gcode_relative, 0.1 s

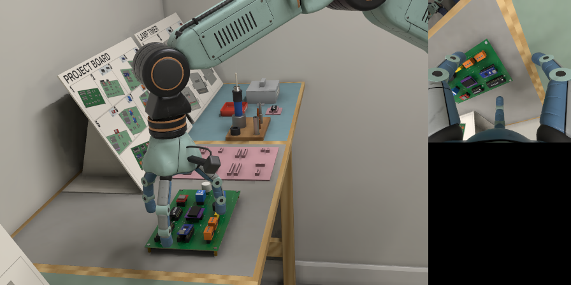R 562 261 923, -1 0 -100, 92 39 -1, 124, tips 0 -72 147, 60 35 147, -60 35 147. Camera 397 1049 1354, 11 -93 -36, -99 -9 -8

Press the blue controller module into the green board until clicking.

G91 G1 X0.6 Y1.2 Z-11.0 A0.0 B0.0 C0.0 S117.7
M100 (thumb) 0.0 2.0 0.1
M100 (index) -1.2 -0.6 0.0
M100 (middle) 1.3 -1.2 0.0
